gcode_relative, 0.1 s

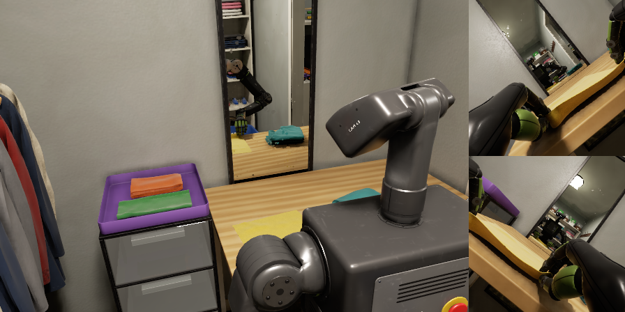R 483 -110 822, 70 18 -69, 67 18 72, 0, tips 16 43 122, 21 56 125, 4 54 125, -12 51 122, -28 53 109. L 482 82 820, 70 -18 -69, -67 18 -72, 0, tips 9 -52 119, 20 -48 124, 3 -59 128, -12 -47 122, -28 -49 110. Base. Camera -407 357 1580, 90 -19 -40, -23 -97 -6

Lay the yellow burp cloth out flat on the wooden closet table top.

T1 G91 G1 X0.6 Y0.2 Z0.6
T2 G91 G1 X0.2 Y-0.2 Z0.7
